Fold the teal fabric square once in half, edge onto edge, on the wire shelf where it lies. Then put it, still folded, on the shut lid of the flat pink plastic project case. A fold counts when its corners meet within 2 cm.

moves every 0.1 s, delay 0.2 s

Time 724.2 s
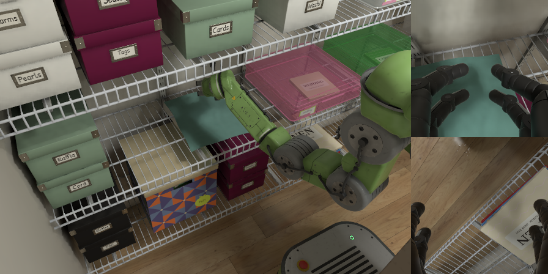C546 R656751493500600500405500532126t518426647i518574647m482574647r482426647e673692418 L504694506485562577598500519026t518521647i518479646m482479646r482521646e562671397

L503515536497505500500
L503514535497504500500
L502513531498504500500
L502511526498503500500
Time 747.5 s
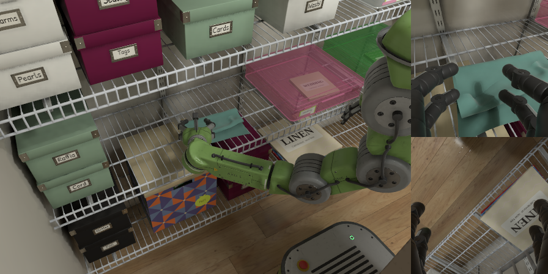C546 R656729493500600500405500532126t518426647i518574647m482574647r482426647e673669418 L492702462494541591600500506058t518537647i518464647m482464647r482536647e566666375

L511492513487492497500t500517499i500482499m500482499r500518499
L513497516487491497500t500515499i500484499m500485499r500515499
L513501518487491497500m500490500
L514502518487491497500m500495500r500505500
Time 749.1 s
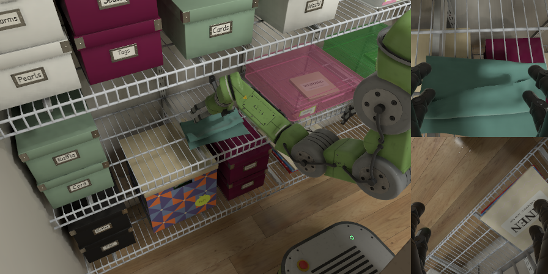C546 R656730493500600500405500532126t518426647i518574647m482574647r482426647e673669418 L505702479477582553592500540116t518566646i518434646m482434647r482566647e569656387

L496516516492503497500
L496517516492503496500
L498516511493502497500
L501513504496501499500
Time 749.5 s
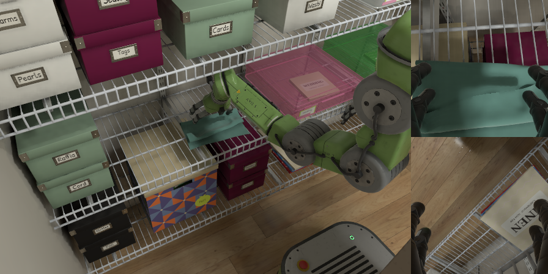C546 R656730493500600500405500532126t518426647i518574647m482574647r482426647e673669418 L504708485482587545593500537116t518566646i518434646m482434647r482566647e564654394

L504510495
L505506489
L506503485500500500500
L507501483
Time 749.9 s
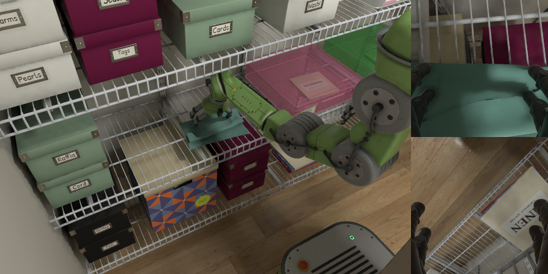C546 R656730493500600500405500532126t518426647i518574647m482574647r482426647e673669418 L505714485484590541593500536116t518566646i518434646m482434647r482566647e561653399

L508500483
L508500483
L508500483
L508500483r500499500
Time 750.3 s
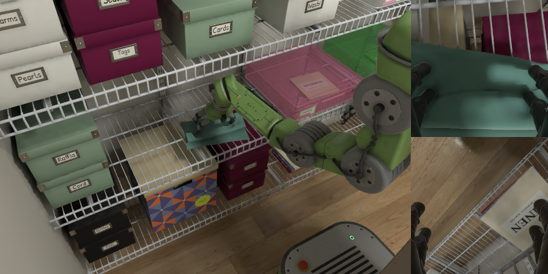C546 R656730493500600500405500532126t518426647i518574647m482574647r482426647e673669418 L508714478484590541593500536116t518566646i518434646m482434647r482566647e565655393

L508500483
L507500483
L507499483
L508500483
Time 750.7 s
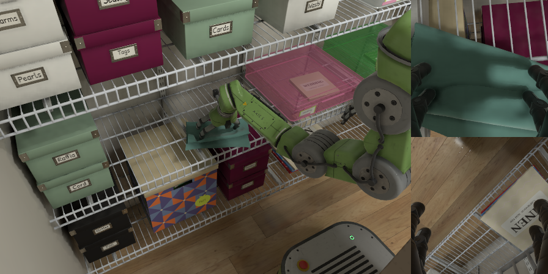C546 R656730493500600500405500532126t518426647i518574647m482574647r482426647e673669418 L511714471484590541593500536116t518566646i518434646m482434647r482566647e570656387

L508500483
L507499483
L506495485501500500500
L505490489502500501500
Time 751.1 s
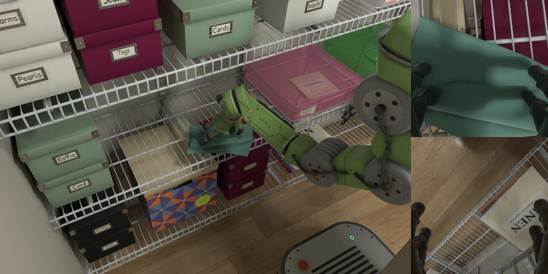C546 R656730493500600500405500532126t518426647i518574647m482574647r482426647e673669418 L514714464484590541593500536116t518566646i518434646m482434647r482566647e574657381

L502482498504500502500
L498477507506499503500
L493474516510498504500
L491474522512498505500
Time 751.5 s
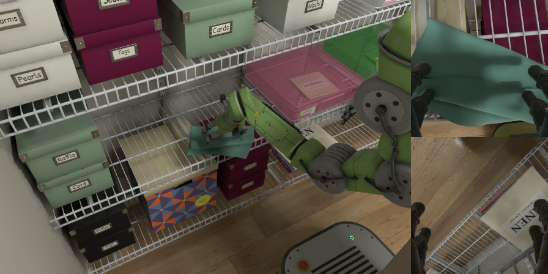C546 R656730493500600500405500532126t518426647i518574647m482574647r482426647e673669418 L515708461482588545593501536116t518566646i518434646m482434647r482566647e578657376

L490476523512498505500
Re500499500 L491478521511498504500e497505504
L493483516509499503500
L496487511506499503500
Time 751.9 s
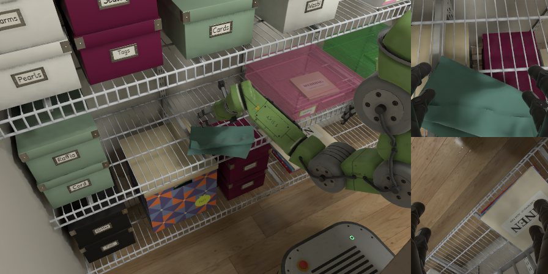C546 R656730493500600500405500532126t518426647i518574647m482574647r482426647e673669418 L511698471475578558592500539116t518566646i518434646m482434647r482566647e578657377

L498493505503499502500
hold
hold
L502502499499503500500
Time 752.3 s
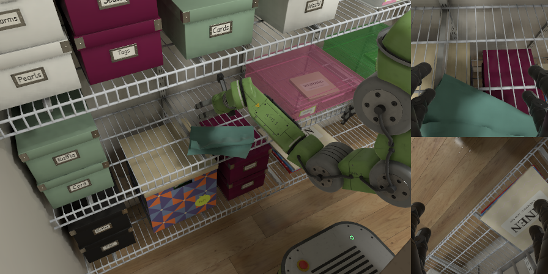C546 R656730493500600500405500532126t518426647i518574647m482574647r482426647e673669418 L509693475472573563591500540116t518566646i518434646m482434647r482566647e577658378

L504505499497506499500
L505508499496508499500
L505509499495509499500
L507512498493511498500
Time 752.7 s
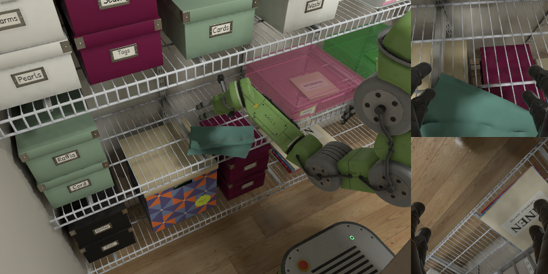C546 R656730493500600500405500532126t518426647i518574647m482574647r482426647e673669418 L511695475476574562594501535116t518566646i518434646m482434647r482566647e576658378

L508513499492513498500
L509514499492513498500
L509513499492513498500
L508512499493512498500
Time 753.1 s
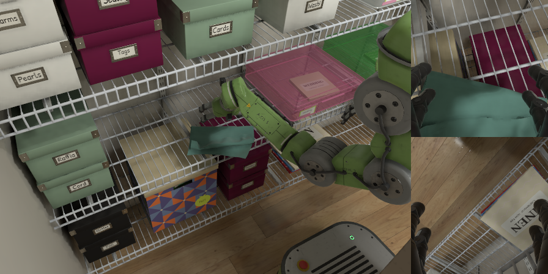C546 R656730493500600500405500532126t518426647i518574647m482574647r482426647e673669418 L514701475488581557598502518116t518566646i518434646m482434647r482566647e573657381

L506511499494510498500
L504513499494507499500
L503515499495504499500
L502514500496501500500
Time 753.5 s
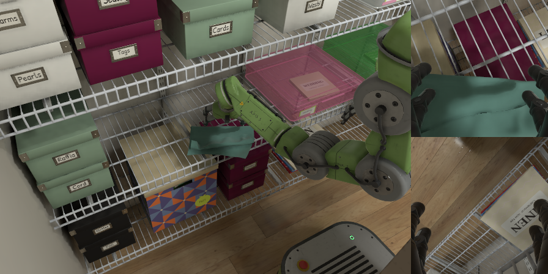C546 R656730493500600500405500532126t518426647i518574647m482574647r482426647e673669418 L517707474499587550600500501116t518566646i518434646m482434647r482566647e569656385

L500513500497500500500
L500507500498500500500
hold
hold
